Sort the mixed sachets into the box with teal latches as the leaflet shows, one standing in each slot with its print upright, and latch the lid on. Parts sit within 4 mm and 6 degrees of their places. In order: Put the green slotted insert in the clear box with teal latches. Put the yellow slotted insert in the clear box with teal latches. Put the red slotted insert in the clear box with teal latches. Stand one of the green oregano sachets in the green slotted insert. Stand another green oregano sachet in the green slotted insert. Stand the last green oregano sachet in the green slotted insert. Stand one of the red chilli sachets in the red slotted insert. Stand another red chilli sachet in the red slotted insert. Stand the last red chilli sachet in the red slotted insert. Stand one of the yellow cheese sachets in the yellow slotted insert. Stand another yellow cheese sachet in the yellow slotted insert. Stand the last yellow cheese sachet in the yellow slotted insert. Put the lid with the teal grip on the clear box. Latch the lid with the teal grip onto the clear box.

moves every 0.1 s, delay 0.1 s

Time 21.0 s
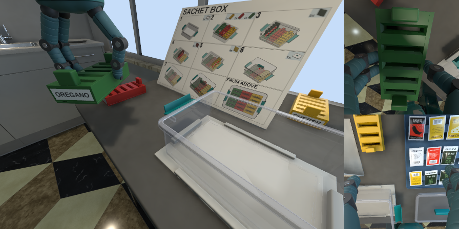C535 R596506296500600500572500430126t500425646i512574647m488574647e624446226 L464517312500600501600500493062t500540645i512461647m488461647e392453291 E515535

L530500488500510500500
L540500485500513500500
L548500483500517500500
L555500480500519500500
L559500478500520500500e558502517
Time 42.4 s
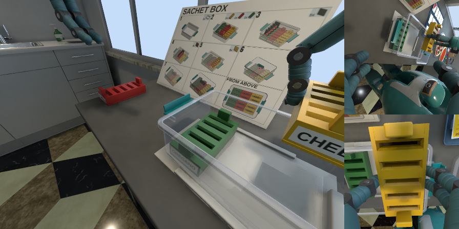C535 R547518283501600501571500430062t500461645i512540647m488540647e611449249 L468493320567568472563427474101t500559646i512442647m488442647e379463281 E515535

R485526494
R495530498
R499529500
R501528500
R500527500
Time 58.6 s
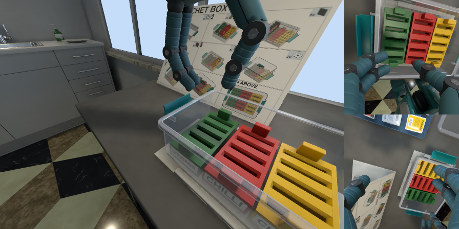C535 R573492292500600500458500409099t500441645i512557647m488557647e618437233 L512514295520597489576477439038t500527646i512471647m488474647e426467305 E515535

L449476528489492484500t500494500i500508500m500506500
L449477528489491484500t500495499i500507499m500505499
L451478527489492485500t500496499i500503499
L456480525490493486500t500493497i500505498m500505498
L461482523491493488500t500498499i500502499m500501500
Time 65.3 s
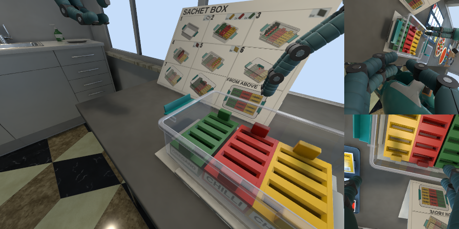C535 R553518290500600500413500550126t500428645i512571646m488571646e601423246 L468493320567568472563427474012t500515645i512486647m488486646e380468282 E515535

R501499501500503500500
R500500500
hold
hold
B499499498
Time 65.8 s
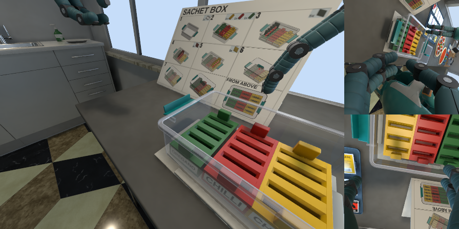C535 R553518290500600500415500553126t500428645i512571646m488571646e597419245 L468493320567568472563427474012t500515645i512486647m488486646e379468282 E515535

B497494491
B493486480
B488478469
R503500498501500500500 B485473462
B484471459
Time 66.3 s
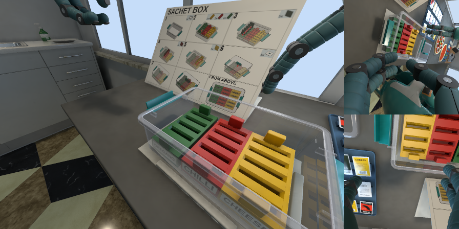C535 R553518290500600499415500553126t500428645i512571646m488571646e595419248 L468493320568568472563427474012t500515645i512486647m488486646e377468281 E515535

B485474462
B488479469
B493486480
hold
hold
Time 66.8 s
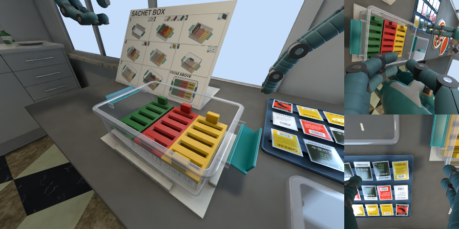C535 R553518291500600501415499553126t500428645i512571646m488571646e596419246 L468493320567569472563427473012t500515645i512486647m488486646e379468282 E515535

hold
hold
hold
hold
hold
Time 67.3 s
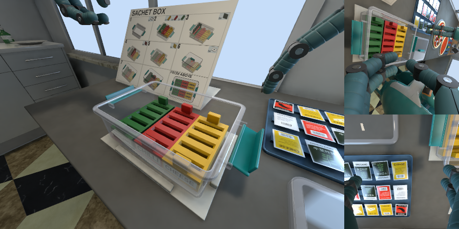C535 R553518290500600500415500553126t500428645i512571646m488571646e597419245 L468493320567568472563427473012t500515645i512486647m488486646e379468282 E515535

hold
R500500500
hold
hold
Rt500499500m500501500
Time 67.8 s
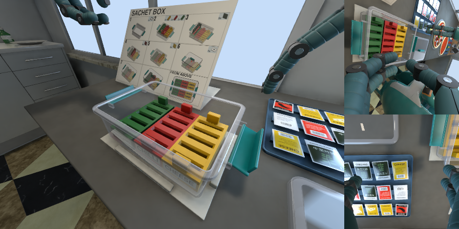C535 R553518290500600500415500553126t500428645i512571646m488571646e597419245 L468493320567568472563427474012t500515645i512486647m488486646e379468282 E515535

Rt500498500i500501500
Ri500502500m500502500
Rt500498500i500503500m500502500
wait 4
R503504504t500506500i500494500m500494500
R506508508t500514500i500487500m500487500
R510514514t500513500i500488500m500488500
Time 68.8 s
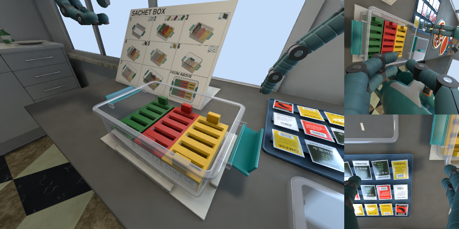C535 R554519292500600500415500553124t500429645i512570647m488570647e597419246 L468493320567568472563427474012t500515645i512486647m488486646e380468282 E515535

R514518519t500510500i500489500m500488500
R518523524t500506500i500488500m500488500
R521525527t500505500i500488500m500488500
R522527527t500505500i500488500m500488500
R521526527t500506500i500488495m500488494
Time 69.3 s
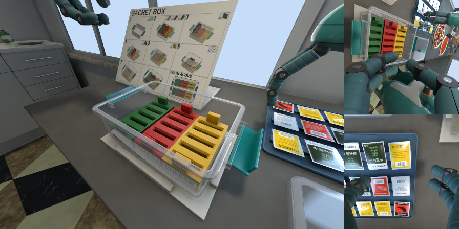C535 R563530303500600500415500553090t500444645i512551647m488550647e598429252 L468493320567568472563427474012t500515645i512486647m488486646e379468282 E515535

R518523524t500508500i500488491m500488490
R515519520t500509500i500487485m500488485
R511514514t500509496i500496493m500496493
R507508509t500509492i500496493m500496494
R503504504t500509489
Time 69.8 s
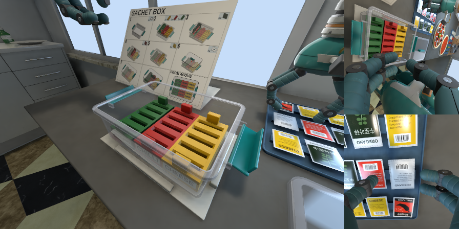C535 R571540314500600500415500553061t500456643i512534634m488534633e598440257 L468493320567568472563427474012t500515645i512486647m488486646e379468282 E515535

R501502501t500506492
Rt500504494
Rt500503496
R500501500t500503497
R501507501t500501502i500498500m500498500
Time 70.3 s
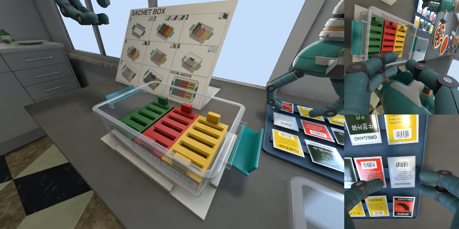C535 R571541315500600500415500553049t500466631i512532631m488531631e597441258 L468493320567568472563427474012t500515645i512486647m488486646e379468282 E515535

R501514502t500500501i500499500m500501500
R500516502t500501499i500501500m500501500
R500514502t500501497i500501500m500501500
R500512501
R500511500
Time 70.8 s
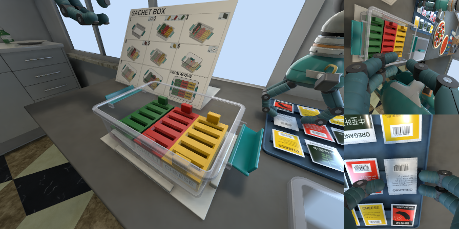C535 R571548316500600500415500553047t500467630i512531631m488531631e597445260 L468493320567568472563427474012t500515645i512486647m488486646e380468282 E515535

R500507500
R500503500t500503500i500496500m500496500
Rt500504500i500495500m500495500
Rt500505500i500495500m500495500
Rt500501500i500499500m500499500
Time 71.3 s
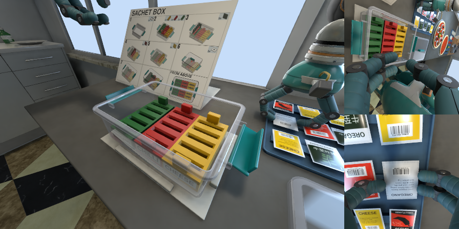C535 R571550316500600500415500553043t500470629i512530631m488529631e596447261 L468493320567568472563427474012t500515645i512486647m488486646e380468282 E515535

Rt500503500i500498499m500498499
Ri500497499m500497499
R501500500
R501494500
R501486499
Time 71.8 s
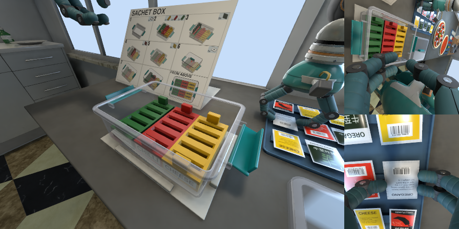C535 R571550316500600500415500553041t500471629i512529631m488529631e596447261 L468493320567568472563427474012t500515645i512486647m488486646e380468282 E515535

R498481499502497501500t500503499m500497499
R493482499504493501500
R489485498506486502500
R485487497509480503500
R481487497512476504500
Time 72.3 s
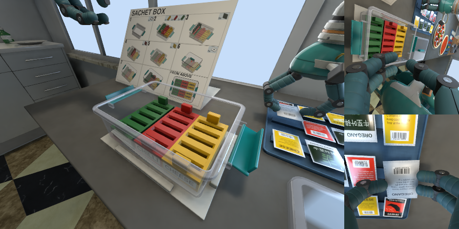C535 R568541315497600507408495539039t500472629i512528631m488528631e599441257 L468493320567568472563427474012t500515645i512486647m488486646e380468282 E515535

R479486496513474504500
R478485496513473504500
R477485497513473505500 L502501500
R478486497514472505500e512498487 L510503499
R479486496514472505500 L522506498
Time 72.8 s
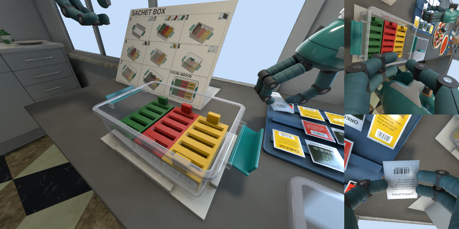C535 R557534314483596524401484495039t500472629i512528631m488528631e605437250 L468493320567568472563427474012t500515645i512486647m488486646e380468282 E515535

R479485496513473504500 L536509497
R479486497513473504500 L546513496
R479486498514472505500 L551514495
R478486497514472505500 L553514494
R479486497514473504500 L553514493
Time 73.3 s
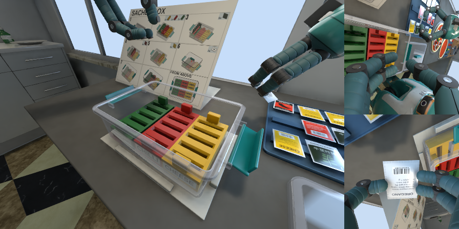C535 R545526312460586533420485443039t500472629i512528631m488528631e612440244 L488499318567568472563427474012t500515645i512486647m488486646e390474290 E515535

R480486498513473504500 L552515494
R482488498511476504500 L551515495500500500500
R485491499509481504500 L549513495
R489494499507486503500 L538510495
R493496499505491501500 L525506497
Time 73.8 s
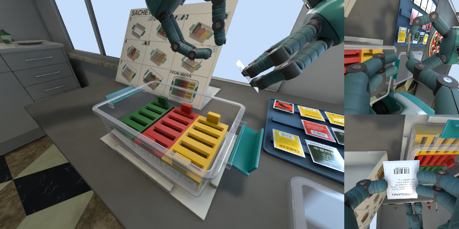C535 R534519311440575528453496412039t500472629i512528631m488528631e616450242 L516506315567568471563427473012t500515645i512486647m488486646e410479300 E515535

R496497500503496501500 L512503499
hold
R500501500500500500500
hold
L500500500
L503504499500501500500
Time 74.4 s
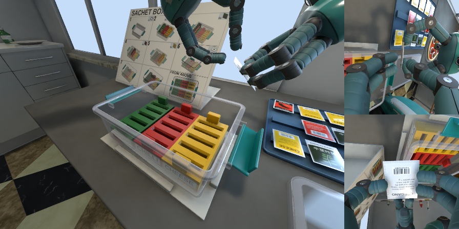C535 R532518311437573527461500408039t500472629i512528631m488528631e617453242 L523508314567568472563427473012t500515645i512486647m488486646e416480302 E515535

L506507498500502500500
L507508498500502500500
L507506498500502500500
L505504498
L503502499t500496500i500505500m500503501
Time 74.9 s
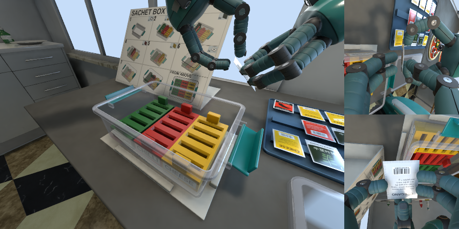C535 R532518311437573527461500408039t500472629i512528631m488528631e617453242 L525511313566568470562427472012t500515645i512486647m488486646e419482302 E515535

Lt500495500m500504501
L501501500t500495500i500506500m500505500
Lt500495500i500506500m500506500
Lt500495500i500506500m500506500
R500499500 Lt500499499i500501499m500501499
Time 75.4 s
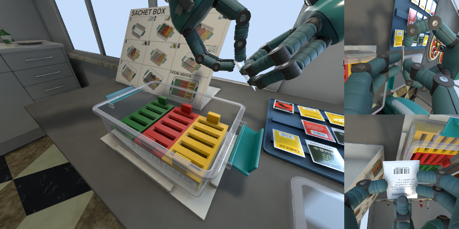C535 R532518311437573527461500408039t500472629i512528630m488527631e617453242 L526511313566568469562427472002t500510646i512492647m488491647e420483302 E515535

Rt500503499i500497499 L499499500t500496498i500503498m500502498
Rt500501500i500499500m500499500 Lt500492496i500505497m500504497
R500499499t500497501i500503501m500503501 L500499500t500491496i500506497m500505498
Rt500494502i500505502m500505502 Lt500491496i500507497m500505498
Rt500494502m500506502
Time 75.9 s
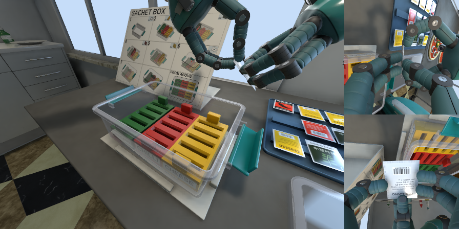C535 R532517310437573527461500408039t500472630i512528631m488528631e617453242 L526511313566568469562427472000t500509645i512494646m488493646e420482302 E515535

Rt500496501m500504501
hold
hold
R500499500 L500499500
hold
R501498500 L500499499
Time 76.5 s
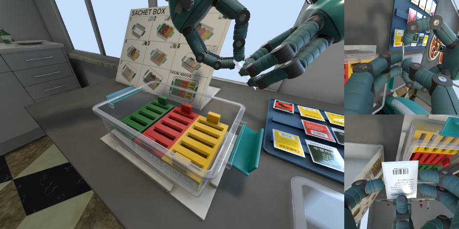C535 R532517310437573527461500408050t500466631i512533632m488533633e617452242 L526511313566568469562427472000t500508645i512494646m488493646e420482302 E515535

R505493498 L498499500499498502500
R510489495500499499500t500501499 L495499501499494504500
R515493493501494496500t500503499i500499500m500498500 L491499502498490507500e490485500
R517501491502487493500t500501498i500499498m500498498 L486500503497485510500
R518509490503482490500t500502500i500499500m500498500 L481499505496480514500
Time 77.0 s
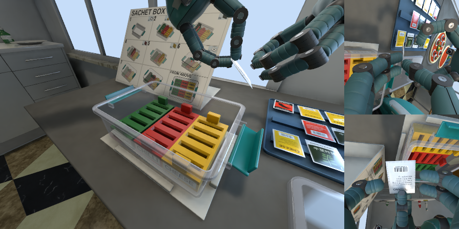C535 R536514309438574525464502407049t500467631i512533632m488533633e619451238 L524511313565572473568430478000t500508645i512494646m488493646e417479302 E515535

R519515490504478488500t500503499i500497499m500497499 L478499505496476517500
R520517490504476486500t500505498i500496499m500496499 L476499506495474519500
R521518489504475485500m500497499 L475499506495472520500
R521518488505475485500t500497500i500502499m500502499 L474499507495471521500
R521517488505475486500i500503500 L474499507494471521500
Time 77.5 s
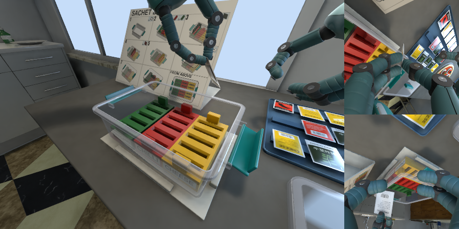C535 R546521303448585510500511401041t500471629i512529631m488529631e619453239 L513511316550586490586451513000t500508645i512494646m488493646e412465302 E515535

R521517488504475486500e497496504 L475499508494472520500
R521517488504475485500 L476499508495472520500
R520517488505475485500 L476500507495473520500
R520517488505475485500 L478500507495475518500
R520517487504476486500 L482503505496479515500
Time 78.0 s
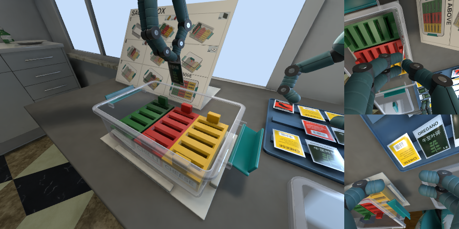C535 R558530296470596498549513414047t500468629i512531631m488532630e618452240 L499510320517599499578487562000t500508645i512494646m488493646e417455303 E515535

R519517488504477487500 L487507504497484512500
R517515490504480488500 L492516503498491507500
R514511492503484490500 L497523501499497503500
R509507494502489493500 L499524500500499501500
R506505496501493496500 L500519500
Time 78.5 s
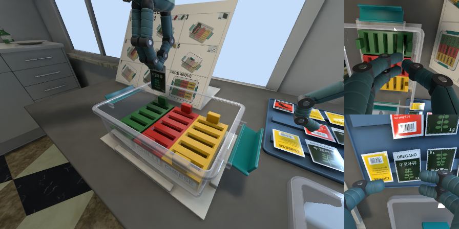C535 R569539290496600499583503444047t500468629i512531631m488532630e618453240 L491517323497600495557506582000t500508645i512494646m488493646e421455304 E515535

R503503498 L500511500
R501501499500499499500 L500504500
hold
hold
R500508501 L501505499501499499500
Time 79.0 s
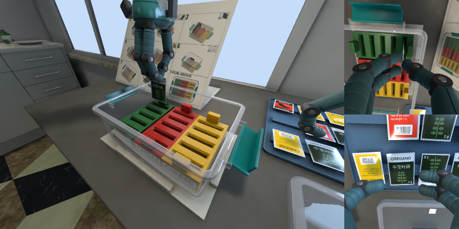C535 R571541289500600500587500450047t500468629i512531631m488532630e618453239 L491522323496600495557506582000t500508645i512494646m488493646e421458304 E515535

R501515502 L501509498502498498500
R501518501 L501512499
R501515501 L501511501501499499500
R500513500e498504503 L500512500
R500511500e498502502 L499513498501500499500
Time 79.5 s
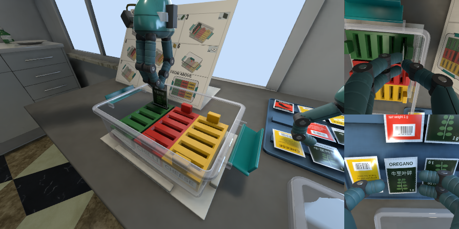C535 R571547290500600500586500450047t500468629i512531631m488532630e618457241 L491526323499600497555503584000t500508645i512494646m488493646e421460304 E515535

R500506500 L499512498501500499500
Rt500503500i500496500m500496500 L500511499501500499500t500493497i500504498m500504499
R501503499t500507501i500495500m500495500 Lt500498499i500502500m500501500
Ri500495500m500495500 Lt500501500i500499500m500499500
Rt500500501i500498500m500499500 Lt500502500i500498500m500498500
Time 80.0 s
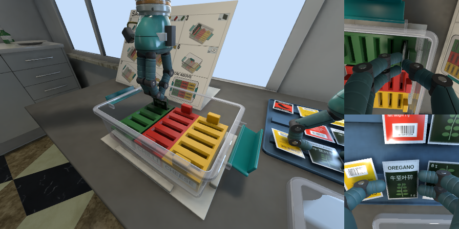C535 R571550290500600500587500450042t500470629i512529630m488529630e617458242 L491533322500600498555502584000t500508645i512494646m488493646e420463304 E515535

Rt500501499 Lt500503500i500497500m500497500
Rt500503498i500498499m500498499 Li500497500
Rt500503499 Lt500502500i500497500
Lm500498500
R500501499 L500498500t500503500i500496500m500496500
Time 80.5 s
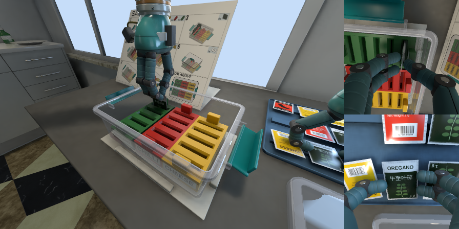C535 R571550290500600500587500450040t500471629i512528630m488528630e617458242 L491532322500600498555501584005t500512645i512490646m488490647e420463304 E515535

R500494499 L500492500t500503500
R500487500 L501483500
R498482502502497501500 L503473499499503499500
R494481503503493502500 L506468499500508496500
R489484505506486503500 L511476497502515491500
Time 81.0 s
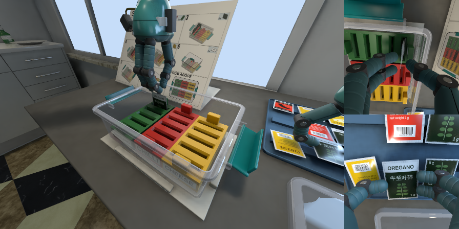C535 R571547290500600500587500450039t500472629i512528630m488528630e618455240 L491527322500600498555501583012t500515645i512486646m488486647e419460303 E515535

R485487508509481504500 L516486496504520487500
R481487510511477505500 L518492495504523484500
R479486511512474506500 L519492495505524483500
R478486511512472506500 L519492495505524483500e487507497
R478486511513472506500e502497497 L519493495505524483500
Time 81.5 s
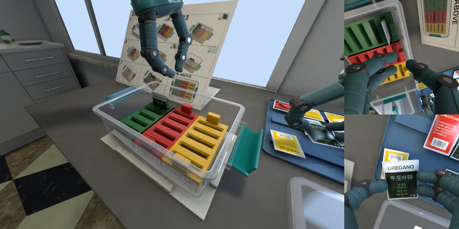C535 R562538295489598516598513487039t500472629i512528630m488528630e620453238 L501517320524597500580480557013t500515645i512486647m488486647e414460302 E515535

R478485512513473506500 L519493495505525483500
R479485512513473506500 L519493496505525483500
R479485512513472506500 L520491496505524483500
R479486512513472506500 L520493496505524483500
R478486513513472506500 L519493496505524483500
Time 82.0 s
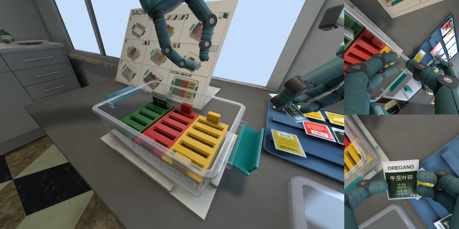C535 R550529301467591527589520540039t500472629i512528630m488528630e621453236 L512512317551586492586450515013t500515645i512486647m488486647e410467301 E515535

R478486513513473506500 L518493496505523484500
R479486512514473505500 L516494497504520486500
R479486512514474505500 L514496497503517488500
R482488511514479504500 L510497498503512492500
R485491508513484503500 L506498499502508495500
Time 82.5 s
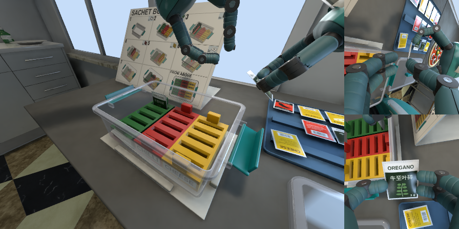C535 R538521308445580526556512582039t500472629i512528630m488528630e620459239 L521508315566571475568429479013t500515645i512486647m488486647e414477302 E515535

R490493505510489502500
R493496503507493502500
R496499502
R499500501501499500500
L500500500
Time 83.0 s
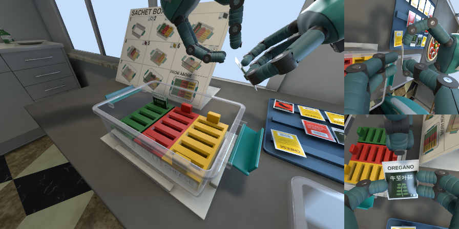C535 R532518310437573527539500592039t500472629i512528630m488528630e619463240 L523507314567568471563427473013t500515645i512486647m488486647e415479302 E515535

hold
L501501499
L504504498
L507507497499499500500
L508508497
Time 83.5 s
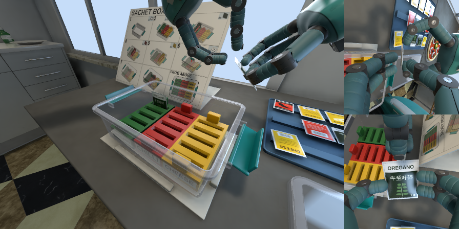C535 R532518310437573527539500592039t500472629i512528630m488528630e619463240 L523508314567568472563427473013t500515645i512486647m488486647e416479302 E515535

L506506497499499500500
L504504498
L503503499t500496500i500504500m500504500
Lt500495500i500505500m500505500
L501501500t500495500i500505500m500505500
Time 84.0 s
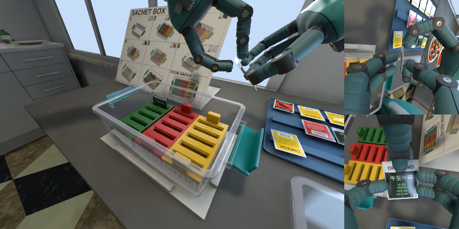C535 R532518310437573527539500592039t500472629i512528630m488528630e619463240 L526511313568568471563427475009t500513645i512488647m488487647e418481302 E515535

Lt500495500i500505500m500505500
Lt500495500i500505500m500505500
Lt500499500i500501500m500501500
Lt500497498i500502498m500502498
Lt500494496i500505497m500505497
R499499500i500498500m500498500 L500499499t500491495i500506497m500506497
R500499500t500501500i500499500m500499500 Lt500492496
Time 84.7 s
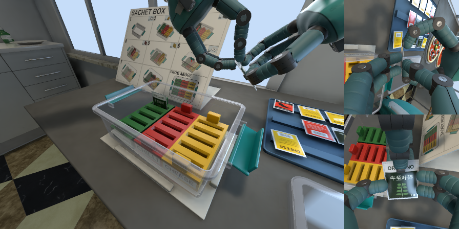C535 R532518310437573527539500592039t500472629i512528630m488528630e619463240 L527511313568568472563427475000t500508645i512493646m488493646e418481302 E515535

R500499500t500497502i500503502m500503502 L500499500
Rt500494502i500505502m500505502
Rt500493502i500506502m500505502
Rt500496501
Ri500502500
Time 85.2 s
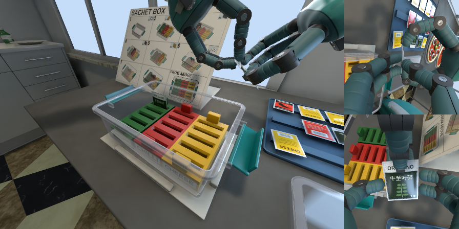C535 R532517310437573527539500592049t500466631i512532632m488532632e619463240 L527511313568568472563427475000t500508645i512493646m488493646e418481302 E515535

R500499500 L500499500
hold
R500499500 L500499500
R501498499 L499499500
R506493497 L497499501500497502500
R511489495499501500500t500501499i500499500e505490490 L495499501499494504500
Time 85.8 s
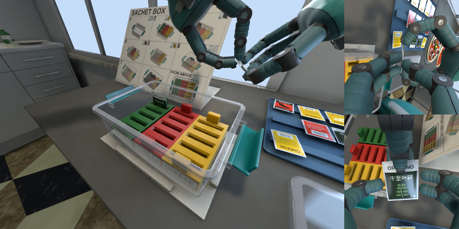C535 R532517310437573527539500592050t500466631i512534632m488533632e619463240 L527511313568568472563427475000t500508645i512493646m488493646e418480302 E515535

R515493492496507499500t500503499i500498500m500498500 L490499500498491507500
R518500489494513498500t500501499i500499500m500501500 L485500500497487510500
R521508487491519498500t500502499i500498499m500499499 L479501502496481514500
R524513485488524497500t500503499i500497499m500497499 L475499503496477517500
R525515485487526496500t500505499i500496499m500495499 L472498503495474519500
